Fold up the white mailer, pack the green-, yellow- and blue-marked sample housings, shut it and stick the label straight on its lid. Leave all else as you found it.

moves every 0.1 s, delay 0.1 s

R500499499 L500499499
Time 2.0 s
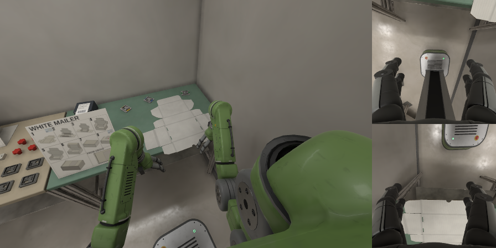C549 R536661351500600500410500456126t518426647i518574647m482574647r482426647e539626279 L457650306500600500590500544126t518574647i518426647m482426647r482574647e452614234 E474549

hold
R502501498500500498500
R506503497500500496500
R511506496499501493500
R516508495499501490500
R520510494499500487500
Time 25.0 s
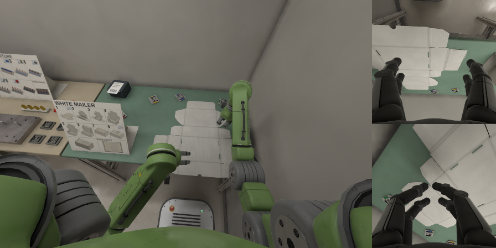C557 R554656354501599511431508428005t518484647i518504647m482515647r482485647e552623277 L486651303502593537400500506126t518574647i518426647m482426647r482574647e436621227 E504556

Rt500506500m500494500r500506500
Rt500506500m500494500r500506500
Rt500501500i500505500m500500499r500500499
R507503501500494498500t500494500i500512500m500507500r500493500
R517508506500487496500t500488500i500517500m500513500r500486500
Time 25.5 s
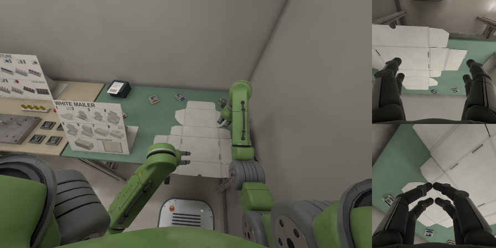C557 R555657354502599510433509426005t518488647i518509647m482511646r482489646e552624277 L486651303502593537400500506126t518574647i518426647m482426647r482574647e436621227 E504556

R524511508499482494500t500484500i500519500m500517500r500483500
R525512507499480494500t500483500i500519500m500518500r500482500
R525512506500480493500t500483500i500519500m500519500r500481500
R525511506500480493500t500483500i500519500m500519500r500481500
R525511505500480493500t500483500i500519500m500519500r500481500
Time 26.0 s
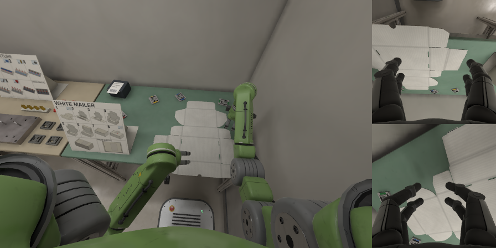C557 R568664358509599510464513408059t518462647i518537647m482537647r482463647e555628280 L486651303502593537400500506126t518574647i518426647m482426647r482574647e435621227 E504556

R525511505500480493500t500482499i500519499m500519499r500482499
R523514505500482494500t500486499i500515499m500515499r500486499
R520518505500484495500r500491500
R514523503500490496500i500504500m500504500
R508525501500495498500
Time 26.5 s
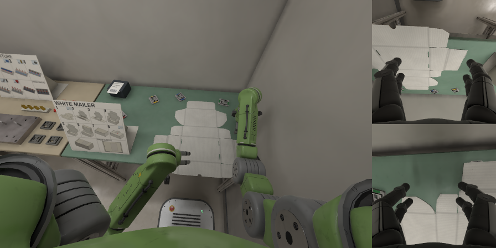C557 R579672362514598513493514401099t518443646i518557646m482557646r482443647e558631281 L486651303502593537400500506126t518574647i518426647m482426647r482574647e435621227 E504556

R503523499
R500518498
R499515498
R499513499
R500509499
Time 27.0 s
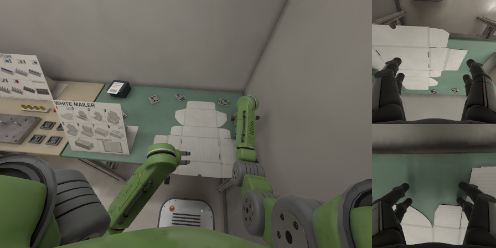C557 R580682362515598513495514401099t518442646i518558647m482558646r482442647e558634279 L486651303502593537400500506126t518574647i518426647m482426647r482574647e436621227 E504556

hold
hold
Rm500499501
R497503499m500498501
R492503498
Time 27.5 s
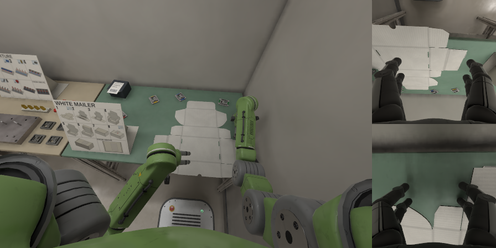C557 R580682362514598512495513401099t518442646i518558647m482559646r482442647e558634280 L486651303502593537400500506126t518574647i518426647m482426647r482574647e436621227 E504556

R488503498
R486503498
R485503498m500498501
R485504498
R486504499
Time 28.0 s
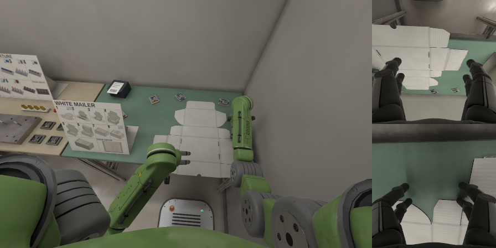C557 R574682362515598512495513401099t518442646i518558647m482557646r482442647e556634279 L486651304502593537400500506126t518574647i518426647m482426647r482574647e436621227 E504556

R486504498
R486504498
R486504498
R486504498m500499501
R486504498
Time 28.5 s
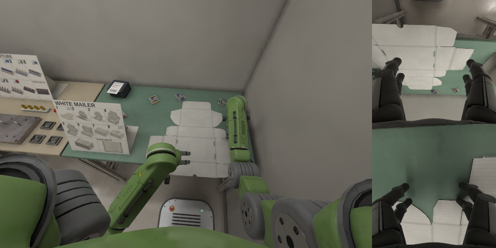C557 R567682362514598512495513401099t518442646i518558647m482557646r482442647e554634279 L486651304502593537400500506126t518574647i518426647m482426647r482574647e436621227 E504556

R490504499
R495504499
hold
hold
R500490501m500499502 L508516487504500500500t500499500i500501500m500501500r500499500
R497478503 L516533474508500499500t500493500i500507500m500507500r500493500
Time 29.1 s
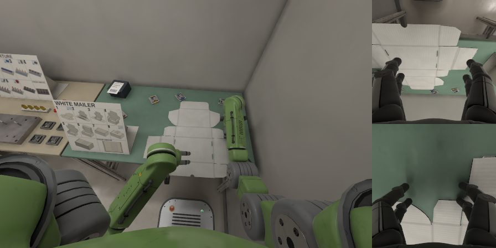C557 R565682362514598512495512401100t518442646i518558647m482557647r482442647e553634279 L486652303502593538400500506126t518574647i518426647m482426647r482574647e433621227 E504556

R481477506500501502500m500500501 L519540467511500499500t500488500i500512500m500512500r500488500
R463487506497500505500m500501499 L518540466511500499500t500489500i500511500m500511500r500489500
R451496507495500506500 L519539466510500499500t500491500i500509500m500509500r500491500
R446501508494499507500 L521538468509500498500i500504500m500504500r500496500
R445505508494499507500 L520541471509500499500t500502501i500503501m500503501r500497501
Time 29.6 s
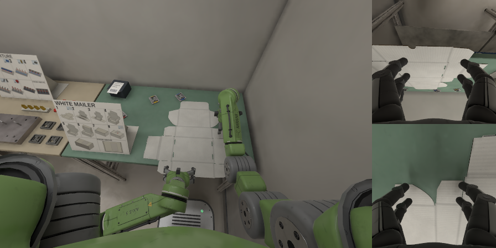C557 R550676365508599507494508400100t518442646i518558647m482557647r482442647e548628287 L496672287503584554400500505102t518559647i518440647m482440647r482559647e420624242 E504556

R450508507494500507500 L516546476507500499500t500494502i500518501m500518501r500482501
R467512503496500505500 L510551489504501499500t500500499i500501499m500501499r500499499
R486514500 L504550502t500495499i500506500m500506500r500494500
R496517498 L501536516t500502499i500492499m500492499r500508499
R499517499 L501519525
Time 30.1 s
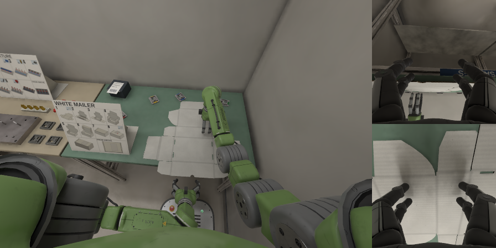C557 R532682367501600500495500400100t518442646i518558647m482558647r482442647e543625291 L502696282503578562400500505091t518556647i518448647m482448647r482552647e425631246 E504556

R501511499 L501506519
Rm500499500 L501501508500500500500
Rm500498500
Ri500499500
R501505498
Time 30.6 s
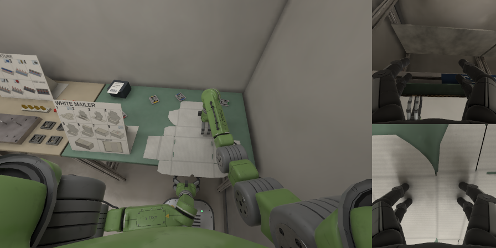C557 R531684368500600501495501400100t518442646i518558646m482559646r482443647e543625292 L502699289504579562400500506099t518558647i518443647m482443647r482557647e426632243 E504556

Rm500497500
Rr500499500
Rm500497501 L501500500
Ri500498501m500497501
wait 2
Rm500496501 L500477501
Ri500498501 L500455503e494495497
